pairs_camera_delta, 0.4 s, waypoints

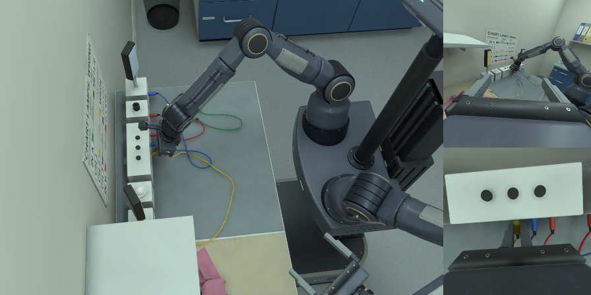R -216 17 1480, -39 49 78, -13 -87 48, 12. L 211 255 1031, -68 -62 39, 73 -64 25, 110. Base. Camera 1348, 4 -49 -87

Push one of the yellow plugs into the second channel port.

R: position x=-10 y=+1 z=-2 rotation rx=-0.3 ry=-0.7 rz=+0.2 grip=-12 | L: position x=+0 y=+0 z=+0 rotation rx=-0.1 ry=+0.0 rz=+0.0 | base forward=+0 left=+0 turn_left=+0.0
